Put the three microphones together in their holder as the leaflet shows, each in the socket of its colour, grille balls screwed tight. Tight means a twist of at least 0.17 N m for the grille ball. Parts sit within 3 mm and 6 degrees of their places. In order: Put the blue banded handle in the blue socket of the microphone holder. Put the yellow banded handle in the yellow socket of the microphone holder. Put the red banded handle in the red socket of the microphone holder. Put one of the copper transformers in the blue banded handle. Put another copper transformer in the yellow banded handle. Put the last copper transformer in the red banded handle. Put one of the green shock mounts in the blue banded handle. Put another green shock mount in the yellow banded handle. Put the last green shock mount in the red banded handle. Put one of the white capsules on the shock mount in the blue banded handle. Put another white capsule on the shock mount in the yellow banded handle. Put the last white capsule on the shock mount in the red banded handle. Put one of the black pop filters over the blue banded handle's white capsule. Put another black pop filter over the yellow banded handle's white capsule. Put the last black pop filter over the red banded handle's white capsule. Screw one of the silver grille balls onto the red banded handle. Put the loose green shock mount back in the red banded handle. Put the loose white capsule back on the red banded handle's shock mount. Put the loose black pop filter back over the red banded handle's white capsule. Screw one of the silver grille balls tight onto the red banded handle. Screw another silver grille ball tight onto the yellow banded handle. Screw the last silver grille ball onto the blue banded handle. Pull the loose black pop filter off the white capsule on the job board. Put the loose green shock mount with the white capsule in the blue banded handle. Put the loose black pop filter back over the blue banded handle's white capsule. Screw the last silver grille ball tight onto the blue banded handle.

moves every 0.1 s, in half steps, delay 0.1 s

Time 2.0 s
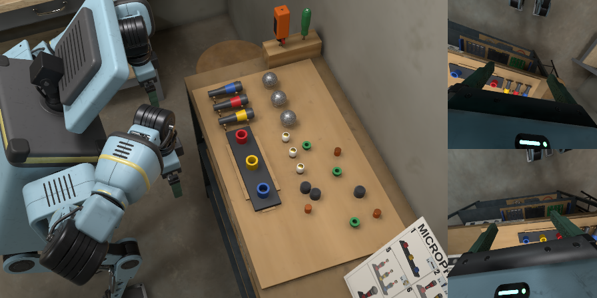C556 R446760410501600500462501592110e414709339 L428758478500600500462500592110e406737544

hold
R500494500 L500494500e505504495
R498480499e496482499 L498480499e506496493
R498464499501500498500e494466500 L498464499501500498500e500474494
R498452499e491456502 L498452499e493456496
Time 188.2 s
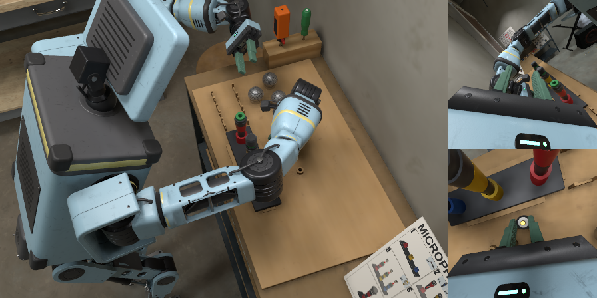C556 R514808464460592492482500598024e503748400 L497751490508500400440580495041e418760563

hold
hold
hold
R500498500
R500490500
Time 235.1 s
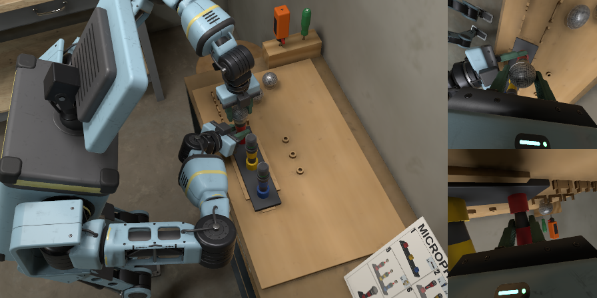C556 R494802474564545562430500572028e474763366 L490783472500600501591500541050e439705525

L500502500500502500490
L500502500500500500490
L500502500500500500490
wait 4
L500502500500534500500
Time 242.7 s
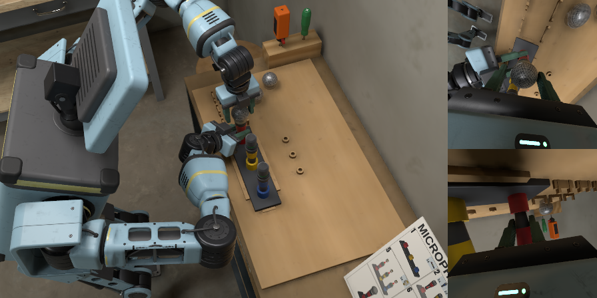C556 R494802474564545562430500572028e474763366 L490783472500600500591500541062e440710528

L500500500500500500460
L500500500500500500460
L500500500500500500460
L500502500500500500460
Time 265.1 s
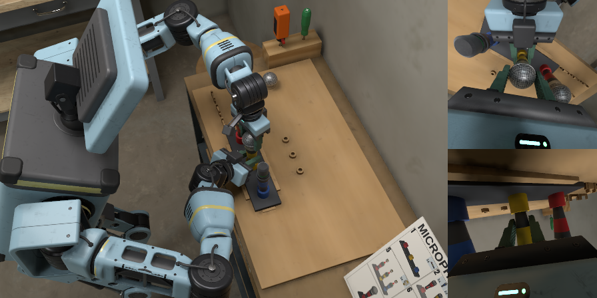C556 R501802450562546564428500570027e472758340 L497783448500600500459500591050e456732514

L500504502500604502500
L500504500500604502500
L500504500500604500500
L500504500500600500500
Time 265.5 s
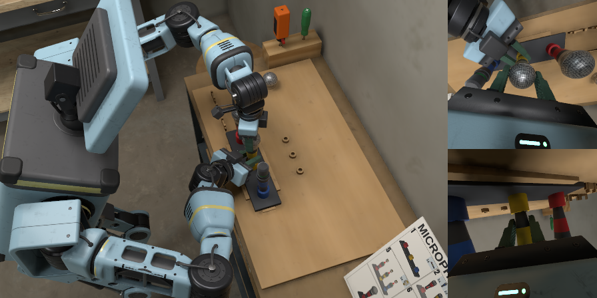C556 R501802450562546564428500570027e472758340 L497783449500600500534500594050e456734514

L500504500500578500500
L500504500500552500514e500500500
L500504500500526502512
hold
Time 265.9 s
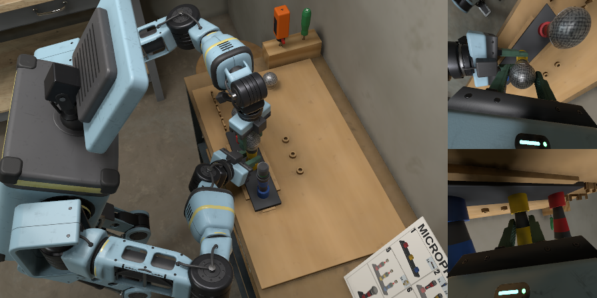C556 R501802450562546564428500570027e472758341 L497783449500600500576500566064e456734514

L500500500500502500500
L500498500500498498500
L500500500500484500500
L500500500500466500500
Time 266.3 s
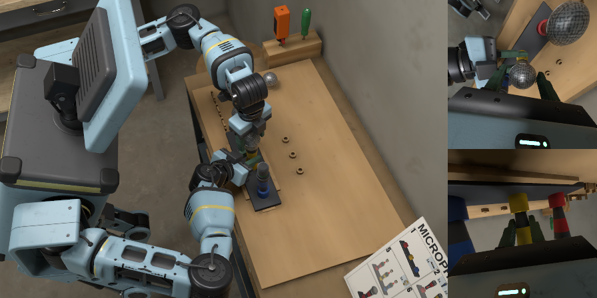C556 R501802450562546564428500570027e472758341 L497783449500600500575500566062e456734514

L500500500500436500500
L500500500500410500500
L500500500498398500500
L500498500498396500500e498484500
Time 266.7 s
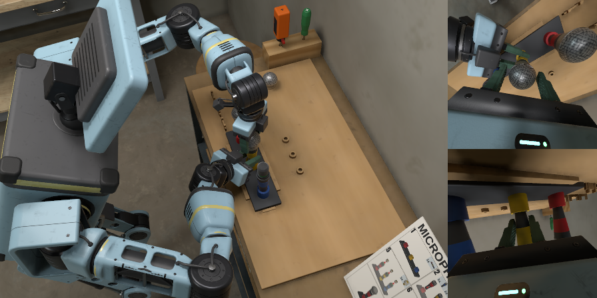C556 R501802450562546564428500570027e472758341 L497783449500600500531500595062e456734514

L500498500500396500500
L500500500500396500500
L502500500500396500500
L500500500500394500500
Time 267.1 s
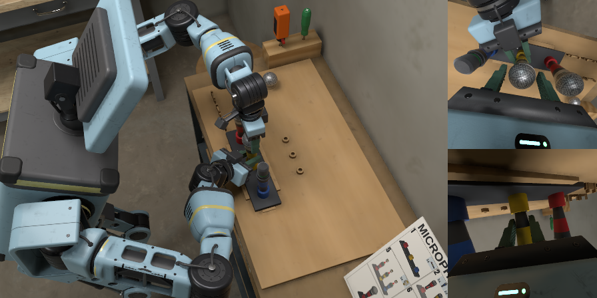C556 R501802450562546564428500570027e472758341 L497783449500600500454500589062e456731514

L500500500500396500500e496486499
L500500500500396500500
L500500500500396500500
L500500500498396500500e496484499
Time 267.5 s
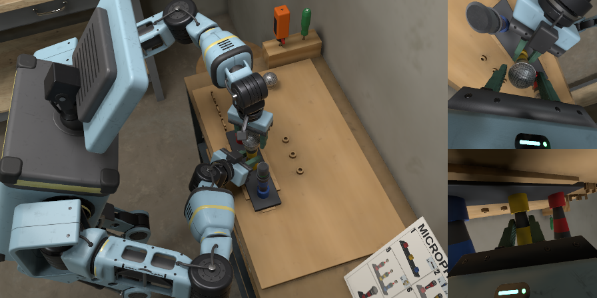C556 R501802450562546564428500570027e472758341 L497783449500600500404500529062e455728513

L500500500498396500500
L500498500500396500500
L500500500500396500500
L500500500500396500500e496478493
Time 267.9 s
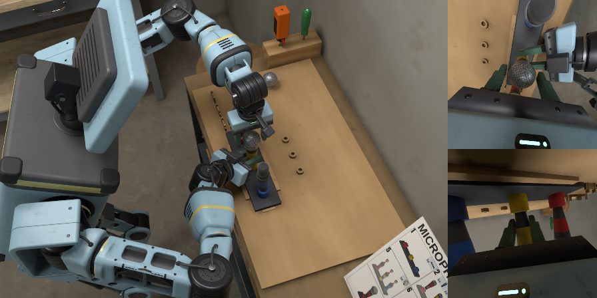C556 R501802450562546564428500570027e472758341 L497783449500600500412500453062e454725513

L500500500500396500500
L500498500500396500500
L500500500498396500500
L500500500500396500500
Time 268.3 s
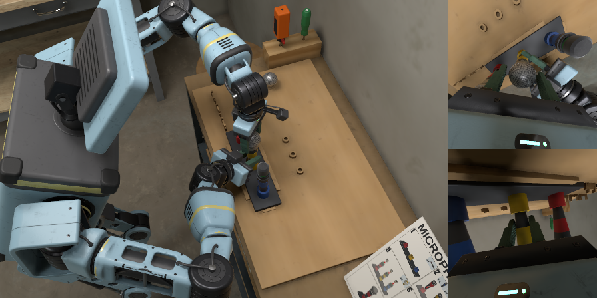C556 R501802450562546564428500570027e472758341 L497783449500600500472500404062e453721512

L500498500500396500500
L500500498500396500500e494478490
L500500500500396500500
L500498500500394500500
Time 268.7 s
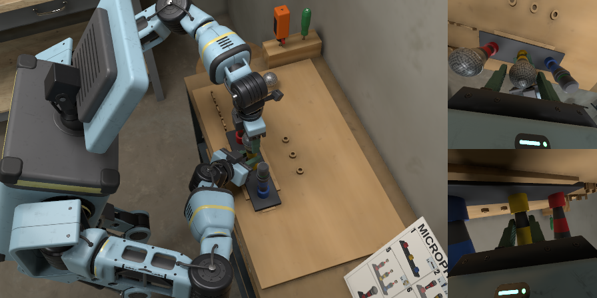C556 R501802450562546564428500570027e472758341 L497783448500600500548500412062e452717510

L500500500500396500500
L502500500498396500500e493476488
L500500500498396500500
L500498500500400500500
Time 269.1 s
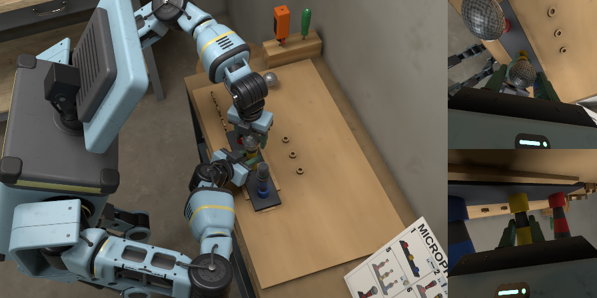C556 R501802450562546564428500570027e472758341 L498783449501600500596499473062e450712508

L500500500500418500500
L500500500500440500500
L500500500500468502500
L500500500500490502500
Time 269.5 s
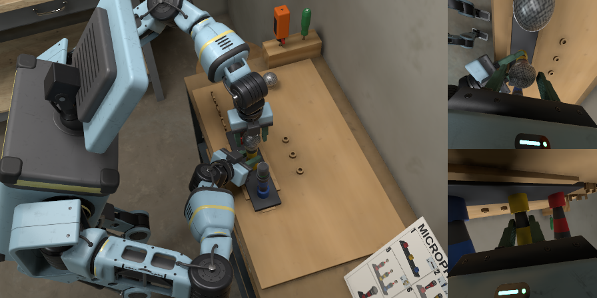C556 R501802450562546564428500570027e472758341 L497783448500600500596500528062e449709506

hold
L500500500500500500460
L500500500500500500460
L500500500500500500460
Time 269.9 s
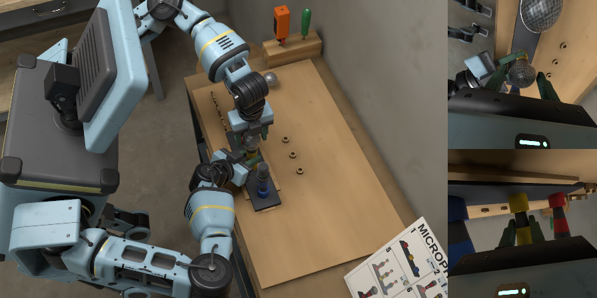C556 R501802450562546564428500570027e472758341 L498783448500600500596500529052e450709506

L500500500500500500490
L500500500500500500490
L500500500500500500490
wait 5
L500500500500534500500
L500500500500568500500
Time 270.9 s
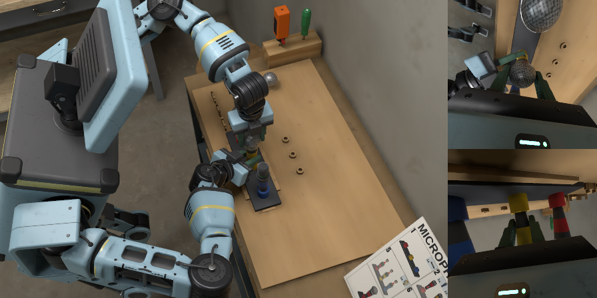C556 R501802450562546564428500570027e472758341 L498783448500600500598500520050e450710506

L500500500500588500500
L500500500500598500500
L500500500500602500500e503516513
L500500500500602500500
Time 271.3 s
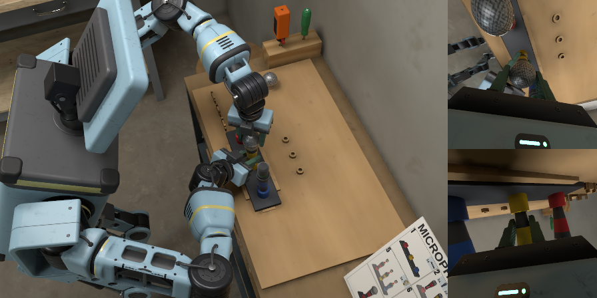C556 R501802450562546564428500570027e472758341 L498783449500600500587500451050e451714509

L500500500500602500500
L500500500500602500500
L500500500500602500500
L500500500500604500500
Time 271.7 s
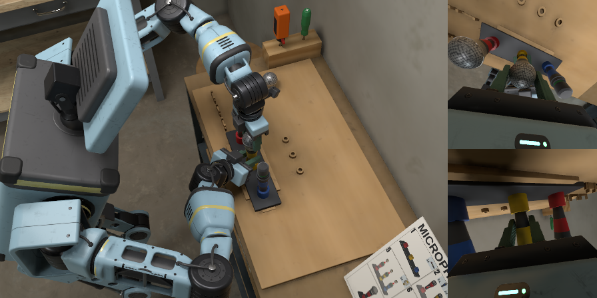C556 R501802450562546564428500570027e472758341 L498783449500600500528500404050e453719511

L500500500500602500500e503512505
L500500500500602500500
L500500500500602500500
L500500500502604500500
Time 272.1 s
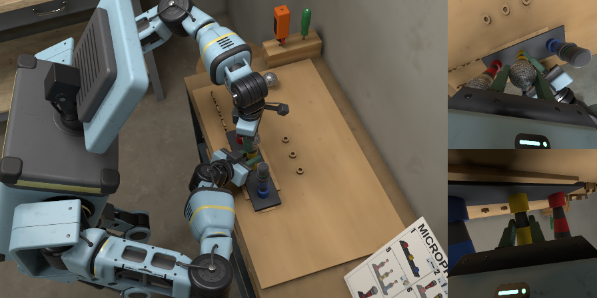C556 R501802450562546564428500570027e472758340 L498783449500600499453500412050e454722512

L500500500502602500500
L500500500500602500500
L500500500500602500500e504512501
L500500500500602500500
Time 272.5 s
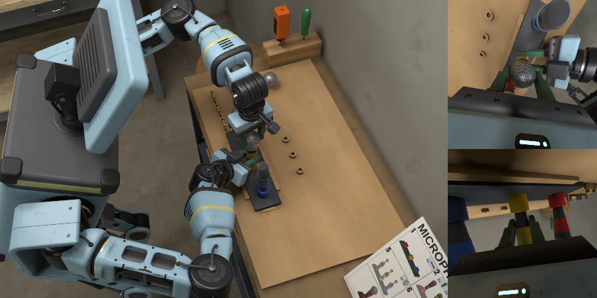C556 R501802450562546564428500570027e472758340 L498783449500600500404500470050e455726513

L498502500500602500500
L498502500500602500500
L500502500500602500500e502508500
L500502500500604500500
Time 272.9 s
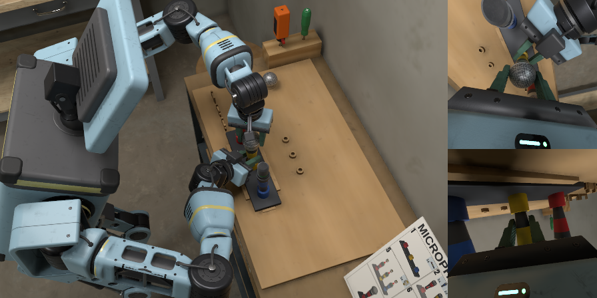C556 R501802450562546564428500570027e472758340 L498783449500600500411500546050e455729513

L500502500500602500500
L500502500500602500500
L500502500502602500500
L498502500502602500500
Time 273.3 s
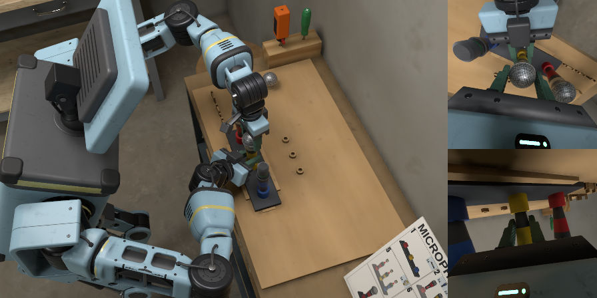C556 R501802450562546564428500570027e472758340 L498783449500600500468500595050e456732514

L498502500500602500500e502506499
L500502500500604500500
L500502500502602500500
L500502500502598500500
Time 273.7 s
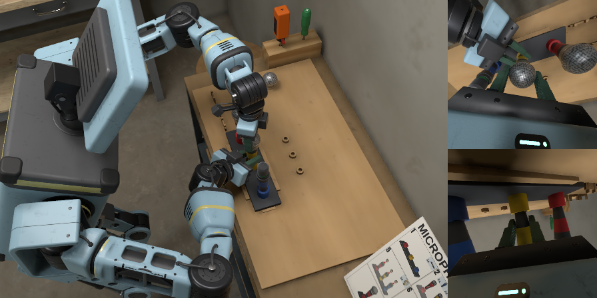C556 R501802450562546564428500570027e472758341 L498783449500600500544500590050e456734514

L500502500502576500500
L500502500500550500514
L500502500500524500512
L500500500500508500500
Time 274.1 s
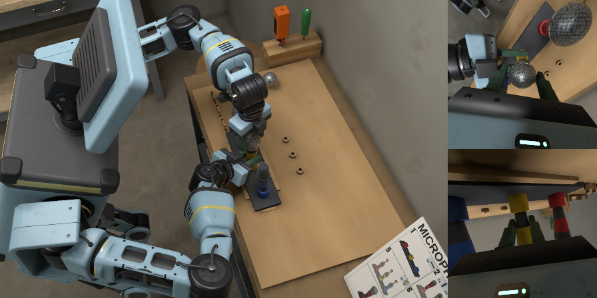C556 R501802450562546564428500570027e472758341 L498783449500600500576500565062e457735514

hold
L500500500500494500500
L500500500500466500500
L500500500500434500500e498488500
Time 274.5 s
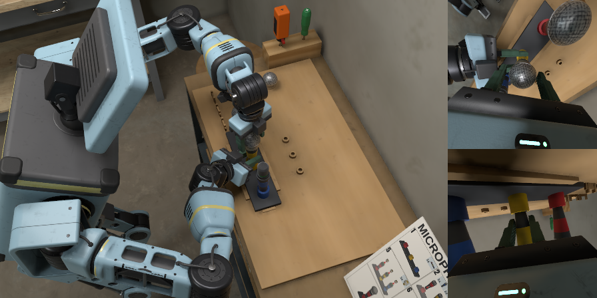C556 R501802450562546564428500569027e472758341 L498783449500600500569500572062e457735514

L500500500500410500500
L500500500500398500500
L500500500500392500500
L500498500500390500500e499486498
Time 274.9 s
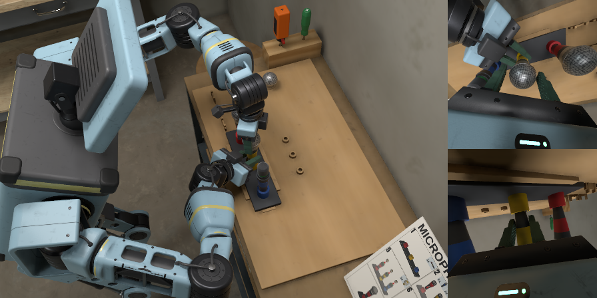C556 R501802450562546564428500570027e472758341 L498783448500600500502500600062e456733514

L500500500500392500500
L500500500498392500500
L502500500498390500500e498488501
L500500502500390500500
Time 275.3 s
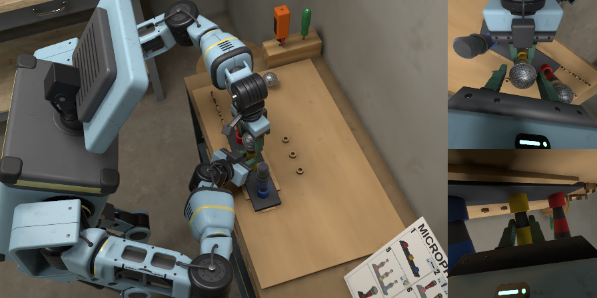C556 R501802450562546564428500570027e472758341 L498783449500600500428500569062e456730513

L500500500500392500500
L500502500500392500500e497486497
L500498500498390500500
L500498500498390500500
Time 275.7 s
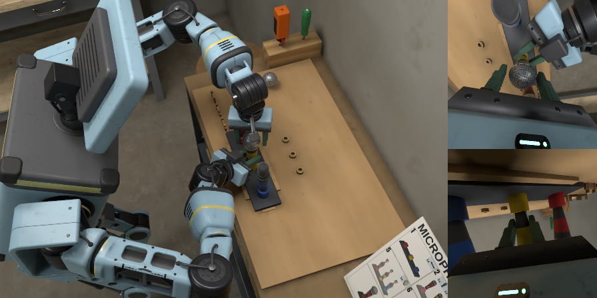C556 R501802450562546564428500570027e472758341 L497784449500600500400500494062e455727513

L500498500500392500500e494480499
L500502500500392502500
L500498500500392500500
L500502500500390500500
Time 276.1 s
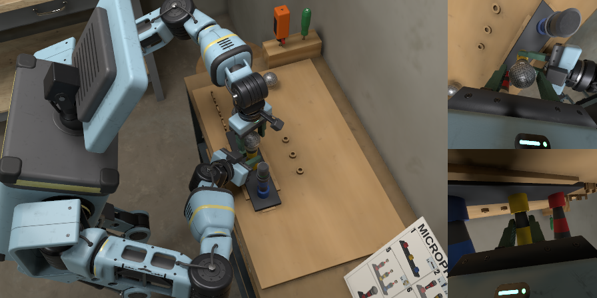C556 R501802450562546564428500570027e472758341 L498783449500600500437500423062e454724512

L500500500500390500500e495482495
L500500500500390500500
L500498500500392500500
L500498500500392500500e494478492
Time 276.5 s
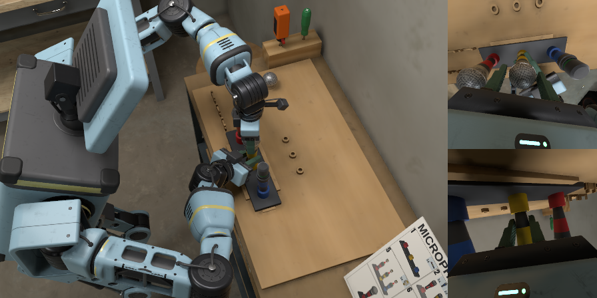C556 R501802450562546564428500570027e472758341 L498783449500600500514500401062e453720511

L500500500500390500500
L500500500500390500500
L500500500500392500500e492476490
L500500500500392500500
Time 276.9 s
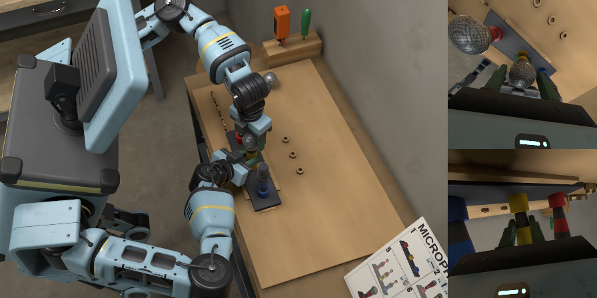C556 R501802450562546564428500570027e472758341 L498783448500600500583500444062e452715509

L500500500500392500500
L502500500498394500500
L500500502500414500500
L500498500500440500500
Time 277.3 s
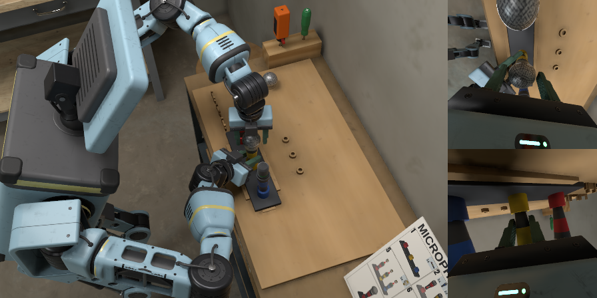C556 R501802450562546564428500570027e472758341 L498783449500600500599500515062e450711507

L500500500500468500500
hold
L500500500
L500500500500500500460
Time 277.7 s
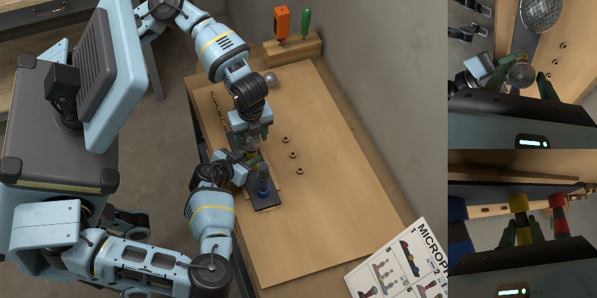C556 R501802450562546564428500570027e472758341 L498783449500600500596500529062e450710506

L500500500500500500460
L500500500500500500460
L500500500500500500490
L500500500500500500490
L500500500500500500490
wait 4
L500500500500534500500
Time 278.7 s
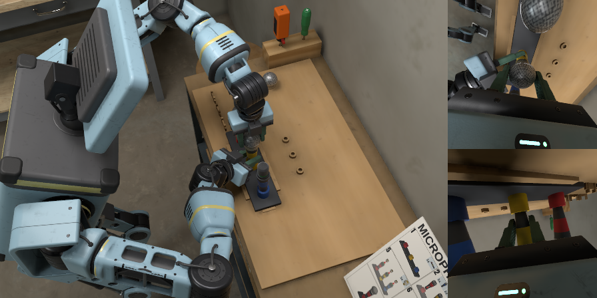C556 R501802450562546564428500570027e472758341 L498783449500600500596500529050e450710506

L500500500500568500500e504512507
L500500500500588500500
L500500500500598500500
L500500500500602500500
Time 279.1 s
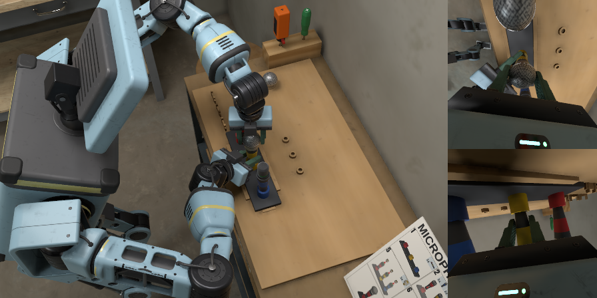C556 R501802450562546564428500570027e472758341 L498783449500600500597500478050e451714509

L500500500500602500500
L500500500500602500500e504516509
L498500500500602500500
L498500500502602500500
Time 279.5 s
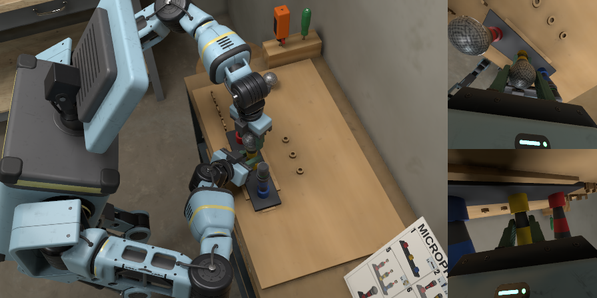C556 R501802450562546564428500570027e472758341 L498783449500600500554499416050e452718511

L500500500502602500500
L500500500500602500500
L500500500500602500500
L500500500502602500500e504512501
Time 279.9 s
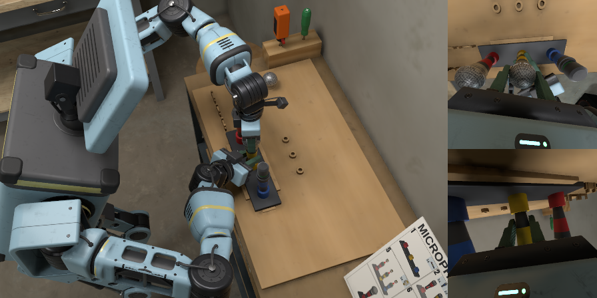C556 R501802450562546564428500570027e472758341 L498783449500600499480500402050e454723512

L500500500502602500500
L500500500500604500500
L500500500500604500500
L500500500500602500500
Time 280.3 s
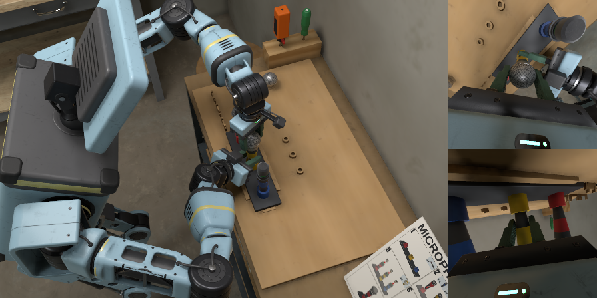C556 R501802450562546564428500570027e472758341 L498783449500600500417500445050e455726513

L500502500500602500500e501508502
L500502500500602500500
L500502500500602500500
L500502500500602500500
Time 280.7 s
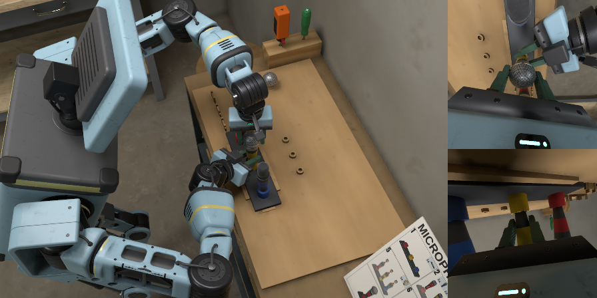C556 R501802450562546564428500570027e472758341 L498783449500600500402500518050e455729513

L500502500500602500500
L500502500500602500500
L500502500500602500500
L500502500500602500500e502506500
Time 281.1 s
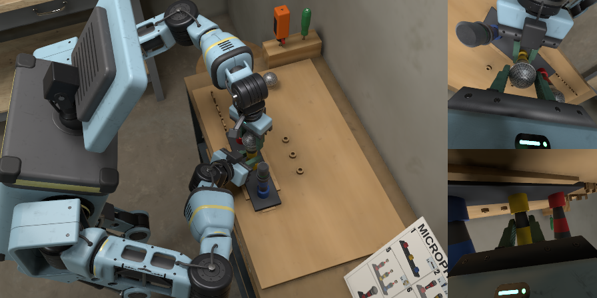C556 R501802450562546564428500570027e472758341 L498783449500600500443500582050e456732514

L500502500500602500500
L500502500500602500500
L500502500500604500500
L500502500500604500500
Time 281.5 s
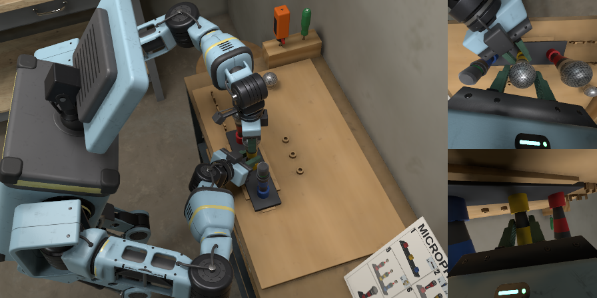C556 R501802450562546564428500570027e472758341 L498783449500600500516500599050e456734514

L500502500500598500500e500504502
L500502500500576500500
L500502500500548500514
L499502498500524500512
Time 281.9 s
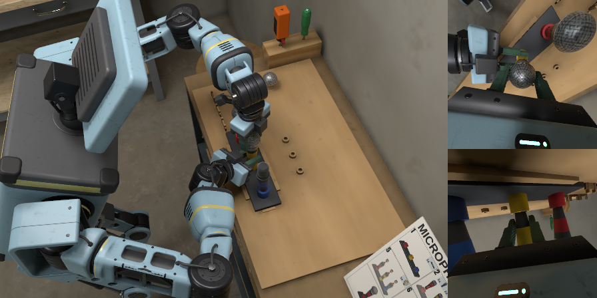C556 R501802450562546564428500570027e472758341 L498783449500600500572500569051e456735514

hold
hold
L500500500500494500500
L500500502500468500500
